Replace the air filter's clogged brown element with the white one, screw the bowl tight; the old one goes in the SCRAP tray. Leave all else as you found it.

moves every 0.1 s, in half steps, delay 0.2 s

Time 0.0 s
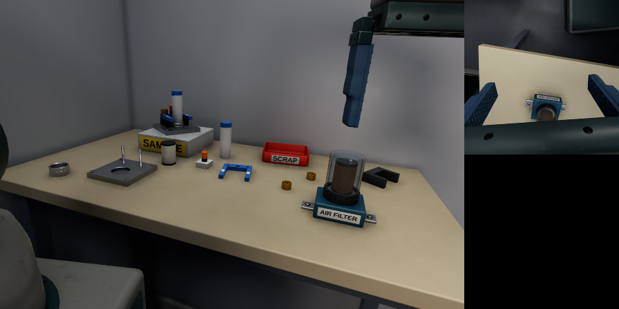C519 R547517313500600500401500511110e465428297

hold
R501500504500518500500
R500502510500548500500
R502502519500576500500
R502502523500594500500
R503504530500604500500
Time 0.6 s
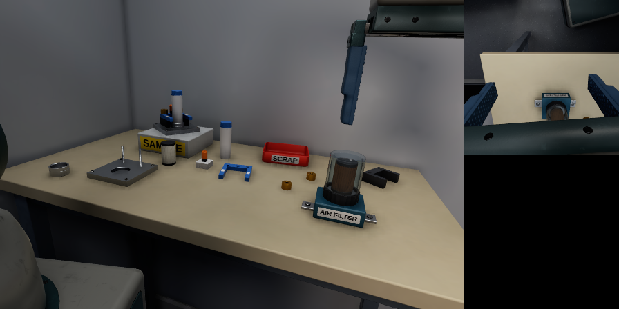C519 R547517316500600500414500551110e466428298

R503506538500606500500
R504506545500606500500
R505506549500608500468
R505506549500608500500
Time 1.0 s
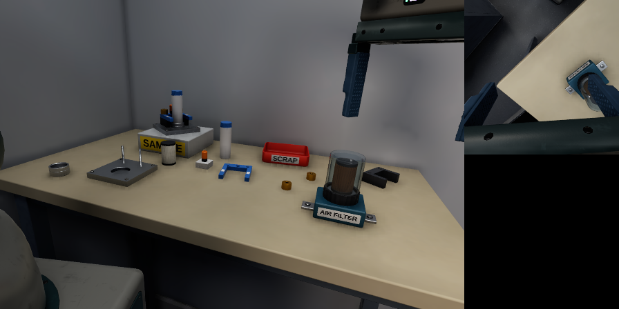C519 R548518323500600500467501594110e468429301

R505508549500606500500
R503510550503606500500
R506508551502608499500
R506510551500608500500
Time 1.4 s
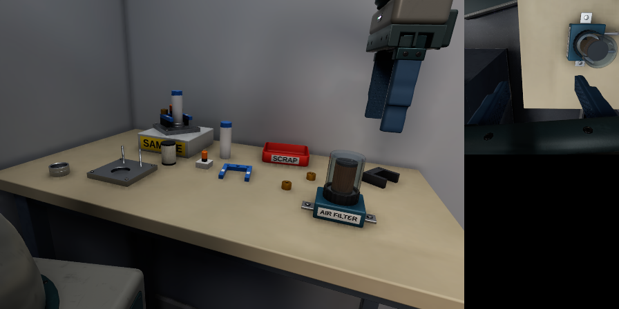C519 R549520334500600500546500589078e471431307

R506512551500606500500
R505512549500606500500
R503512548500606500500
R504514545500606500500e510512530
